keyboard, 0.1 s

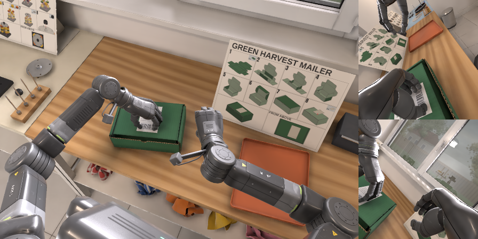R 44 766 503, -5 85 53, -7 -53 84, 18, tips 15 30 125, 21 63 125, 4 63 125, -12 64 121, -27 66 109. L -140 873 567, 0 100 0, -100 0 6, 35, tips 15 -22 124, 21 -72 125, 4 -71 125, -12 -72 122, -27 -75 109. Base. Camera 1728, -2 83 56, 100 3 0

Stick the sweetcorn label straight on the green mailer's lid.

L> r1 s1
